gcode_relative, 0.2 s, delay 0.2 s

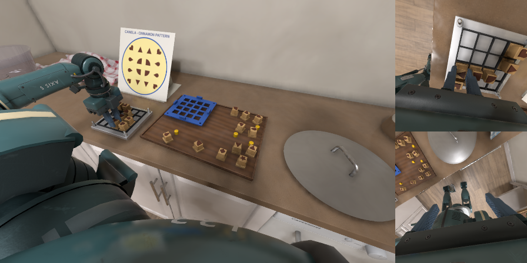R 323 -140 1361, 0 0 -100, 0 -100 0, 110. L 268 568 961, 0 0 -100, 96 27 0, 22. Base. Head 37 44. Camera 95 49 1346, 57 43 -70, 60 -80 0

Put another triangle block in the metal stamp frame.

T2 G91 G1 X0.3 Y0.1 Z-0.3 A0.0 B0.0 C0.0 S12.2
